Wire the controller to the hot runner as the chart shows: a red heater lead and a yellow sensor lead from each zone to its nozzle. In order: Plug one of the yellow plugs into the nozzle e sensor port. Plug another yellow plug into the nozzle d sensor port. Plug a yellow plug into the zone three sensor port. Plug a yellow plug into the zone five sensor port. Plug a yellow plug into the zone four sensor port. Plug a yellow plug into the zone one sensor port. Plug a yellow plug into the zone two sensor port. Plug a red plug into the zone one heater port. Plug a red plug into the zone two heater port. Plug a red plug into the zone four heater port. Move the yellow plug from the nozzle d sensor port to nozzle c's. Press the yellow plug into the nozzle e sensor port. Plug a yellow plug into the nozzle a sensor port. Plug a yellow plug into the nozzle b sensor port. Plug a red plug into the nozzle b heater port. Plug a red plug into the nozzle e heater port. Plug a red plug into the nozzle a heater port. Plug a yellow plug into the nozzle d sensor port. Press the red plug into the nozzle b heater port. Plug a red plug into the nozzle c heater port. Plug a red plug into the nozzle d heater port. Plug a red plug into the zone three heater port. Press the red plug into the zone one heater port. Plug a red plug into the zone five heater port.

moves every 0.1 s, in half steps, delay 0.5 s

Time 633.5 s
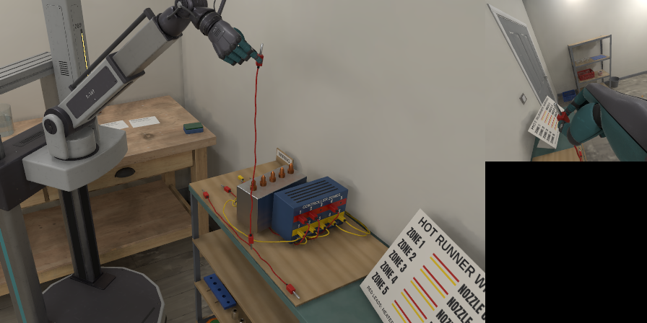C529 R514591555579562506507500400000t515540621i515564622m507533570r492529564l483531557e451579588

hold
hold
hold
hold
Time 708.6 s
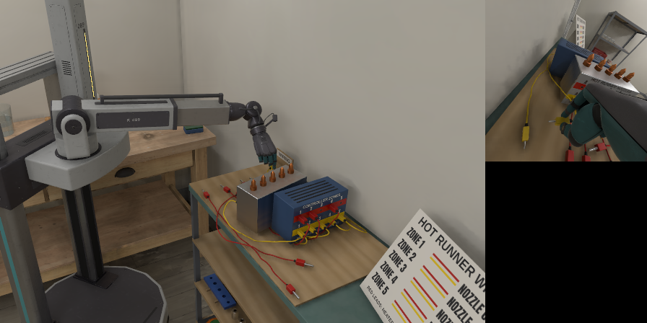C529 R535732666520598505525500403000t510539621i517559622m507532570r492528564l483531557e490682681

R488500475500534500500
R488500475500534500500
R488502475501534503500t503536477i509459476
R487506472501536503500
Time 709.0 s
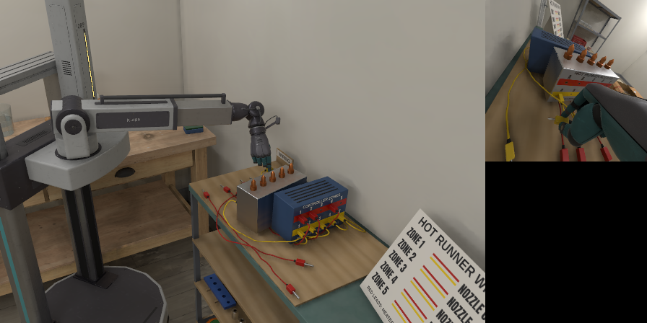C529 R531732661521598500499500400000t514538621i517559622m507533570r492528564l483531557e493682681

R489508471500534500500t497534478
R490510472500534500500
R492512473499536502500
R495514472501534503500t496534478i510458475
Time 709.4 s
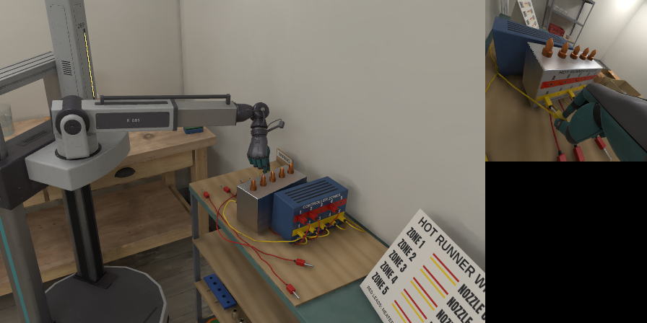C529 R528733656520598494473500404000t524540621i516559622m507533570r492528564l483531557e497682679

R499516470502534501500
R502518468500534500500t495534479i509458475
R505520467500534500500
R507518471500528500500
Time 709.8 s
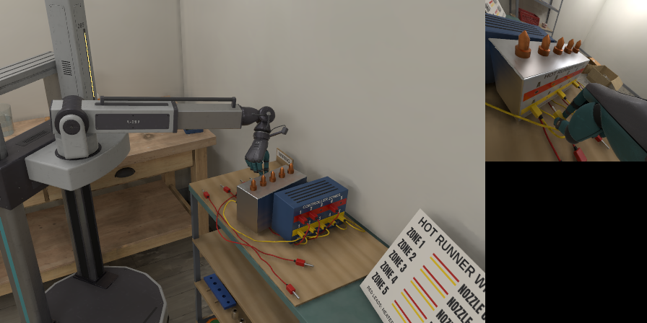C529 R525735650518598489448500415000t524540621i516559622m507533570r492528564l483531557e503684675

R508514477500522500500t495534479i509457474
R506508487502512501500
R502504494
R501500496500500500500
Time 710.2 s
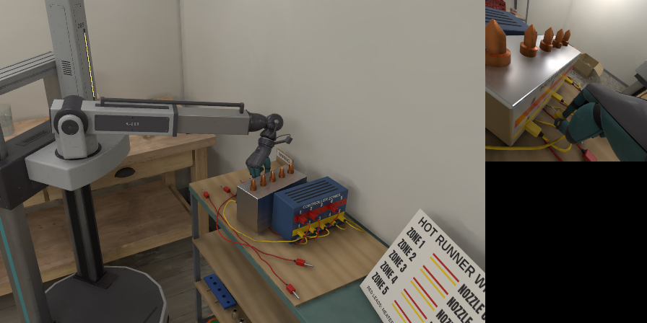C529 R525738644514598485427500431000t523540621i516560622m507533570r492528564l483531557e510687668

hold
Rt507535478
hold
Rt513534479
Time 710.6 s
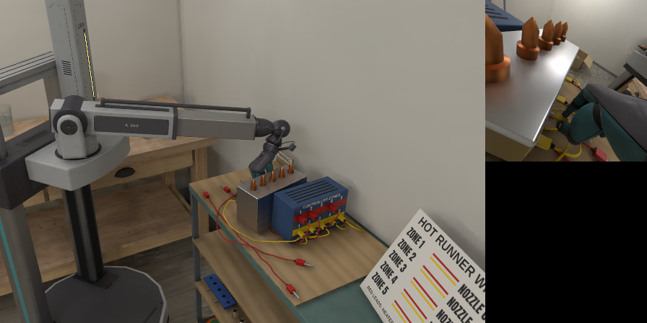C529 R526741640512598484419500442000t518539622i516560622m507533570r492528564l483531557e516689663

Rt516535479
Rt520536478i507464477
Rt519519495i500498499m500500501l501500501
Rt509525486i500497499r499501499
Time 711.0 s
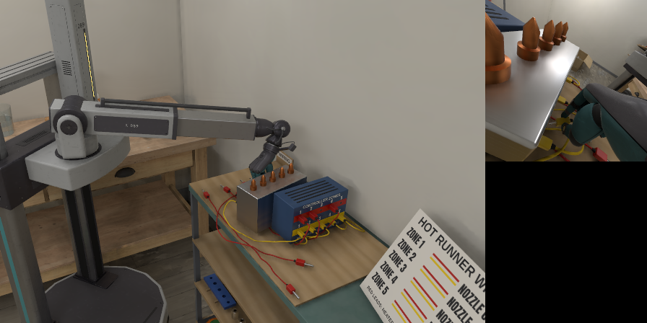C529 R526741640512598484419500442000t507540620i517559622m507533570r492528564l483531557e516690663

Rt510525486
hold
Ri502490491m501498498l500499501
Rt510519488i503488490m502498498
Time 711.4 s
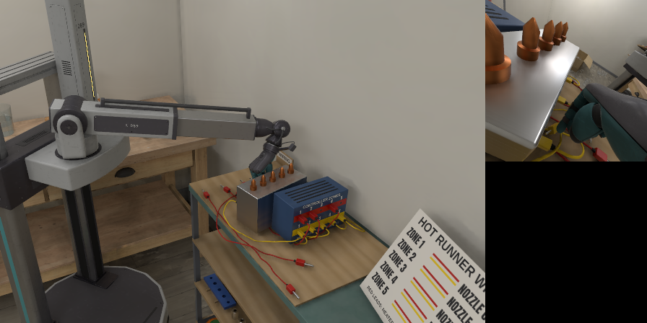C529 R526741640512598484419500442000t512556611i523524603m508533570r492528564l483531557e516690663

Rm502498498
R498500499t507519488i502491492m502499499
R494502501496500495500t506514492i500497498m502499500r500500501l501500502
R491504506491502489500t504495502i497516509m502499505r500500503l500501505
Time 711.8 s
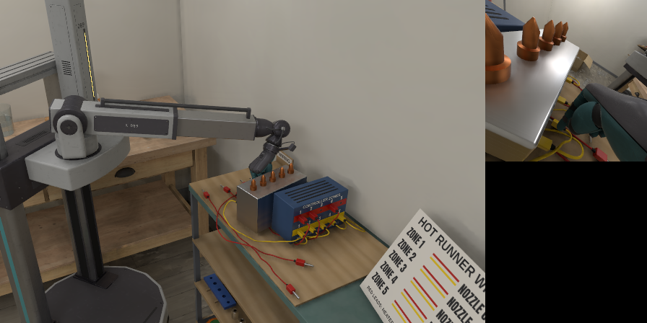C529 R526741640512598484419500442000t511561611i522530609m505534572r492529564l483531557e516690663

R488504507488502485500t501475507i494533514m502500510r500501510l500501511
R489506505488500482500t501473508i494536514m502501509r500501507l500501508
R491508503488500485500t500476507i494533512m503500511
R492510502491502489500t500478507m503501512r500501503l500501502
R493514500494502491500t501478507m503500510l500501502
